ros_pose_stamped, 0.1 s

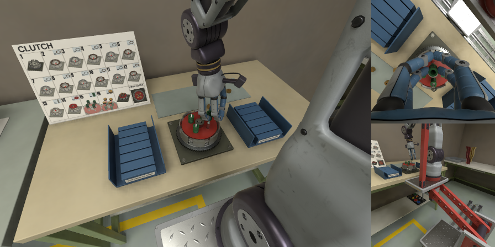R 594 -39 1007, -17 -17 -97, -70 72 0, 0, tips 18 -5 146, 18 7 146, -18 15 146, -18 -16 146. Base. Head -19 49. Camera 287 165 1374, 62 -21 -76, -32 -95 0
pose: {position: {x: 0.5940, y: -0.0385, z: 1.0070}, orientation: {x: 0.372, y: -0.920, z: 0.047, w: 0.112}}
gripper: {position: 0.0000}
thumb: {thumb_x: 0.0182, thumb_y: -0.0047, thumb_z: 0.1457}
index: {index_x: 0.0184, index_y: 0.0066, index_z: 0.1459}
middle: {middle_x: -0.0184, middle_y: 0.0150, middle_z: 0.1460}
ring: {ring_x: -0.0184, ring_y: -0.0158, ring_z: 0.1460}
base: {forward: 0.0000, left: 0.0000, turn_left: 0.000}
head: {pan: -0.331, tilt: 0.857}

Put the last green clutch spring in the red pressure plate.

pose: {position: {x: 0.5935, y: -0.0399, z: 1.0045}, orientation: {x: 0.372, y: -0.920, z: 0.047, w: 0.112}}
thumb: {thumb_x: 0.0182, thumb_y: 0.0030, thumb_z: 0.1423}
index: {index_x: 0.0184, index_y: -0.0053, index_z: 0.1407}
middle: {middle_x: -0.0184, middle_y: 0.0027, middle_z: 0.1415}
ring: {ring_x: -0.0184, ring_y: -0.0041, ring_z: 0.1414}
base: {forward: 0.0000, left: -0.0001, turn_left: 0.000}
